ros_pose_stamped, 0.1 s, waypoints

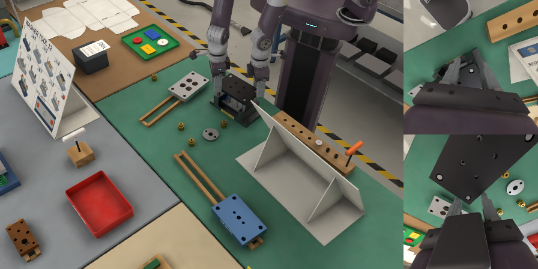R 442 -149 970, 0 0 -100, 74 67 0, 48. L 377 0 974, -3 6 -100, 75 67 1, 47. Base. Camera 1436 483 1974, -55 -39 -74, -58 82 0
right_pose: {position: {x: 0.4418, y: -0.1487, z: 0.9695}, orientation: {x: -0.406, y: -0.914, z: 0.000, w: 0.003}}
right_gripper: {position: 0.0478}
left_pose: {position: {x: 0.3772, y: -0.0005, z: 0.9741}, orientation: {x: -0.409, y: -0.912, z: -0.019, w: 0.026}}
left_gripper: {position: 0.0474}
base: {forward: 0.0000, left: 0.0000, turn_left: 0.000}

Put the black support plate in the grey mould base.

right_pose: {position: {x: 0.4413, y: -0.1416, z: 0.9659}, orientation: {x: -0.419, y: -0.908, z: -0.009, w: 0.009}}
right_gripper: {position: 0.0440}
left_pose: {position: {x: 0.3827, y: -0.0114, z: 0.9713}, orientation: {x: -0.425, y: -0.905, z: -0.003, w: 0.006}}
left_gripper: {position: 0.0439}
base: {forward: -0.0003, left: -0.0001, turn_left: 0.001}
